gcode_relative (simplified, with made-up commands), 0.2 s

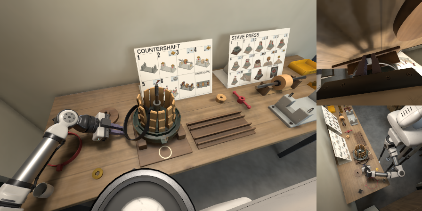R 592 58 869, -1 -74 -67, 100 -7 7, 14. Base. Camera 245 -20 1418, 63 -17 -76, -26 -96 0

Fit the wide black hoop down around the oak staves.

G91 G1 X0.1 Y0.5 Z8.1 A0.0 B0.0 C0.0 S0.3
